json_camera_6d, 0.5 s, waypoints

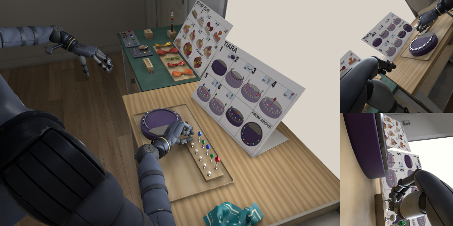R 75 87 954, 79 23 57, 1 -93 37, 4, tips 16 37 124, 24 55 125, 6 57 125, -10 41 61, -21 40 55. L -317 -181 1105, 33 76 56, -91 11 39, 96, tips 15 12 123, 21 -106 124, 4 -106 125, -13 -107 122, -28 -104 102. Base. Camera 738, 1 -75 -66
{"right": {"position": [0.075, 0.087, 0.954], "rotation": [-0.618, 0.285, 0.733, 0.008, -0.930, 0.368], "gripper": 0.004, "thumb": [0.016, 0.037, 0.124], "index": [0.024, 0.055, 0.125], "middle": [0.006, 0.057, 0.125], "ring": [-0.010, 0.041, 0.061], "little": [-0.021, 0.040, 0.055]}, "left": {"position": [-0.317, -0.181, 1.105], "rotation": [-0.232, 0.637, -0.735, -0.915, 0.114, 0.387], "gripper": 0.096, "thumb": [0.015, 0.012, 0.123], "index": [0.021, -0.106, 0.124], "middle": [0.004, -0.106, 0.125], "ring": [-0.013, -0.107, 0.122], "little": [-0.028, -0.104, 0.102]}, "base": [0.000, 0.000, 0.000]}

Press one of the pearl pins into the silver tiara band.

{"right": {"position": [0.074, 0.090, 0.955], "rotation": [-0.619, 0.283, 0.733, 0.011, -0.929, 0.369], "gripper": 0.001, "thumb": [0.015, 0.039, 0.124], "index": [0.024, 0.054, 0.125], "middle": [0.006, 0.056, 0.124], "ring": [-0.010, 0.041, 0.061], "little": [-0.021, 0.040, 0.055]}, "left": {"position": [-0.317, -0.181, 1.105], "rotation": [-0.231, 0.637, -0.735, -0.915, 0.114, 0.387], "gripper": 0.096, "thumb": [0.015, 0.012, 0.123], "index": [0.021, -0.106, 0.124], "middle": [0.004, -0.106, 0.125], "ring": [-0.013, -0.107, 0.122], "little": [-0.028, -0.104, 0.102]}, "base": [0.000, 0.000, 0.000]}
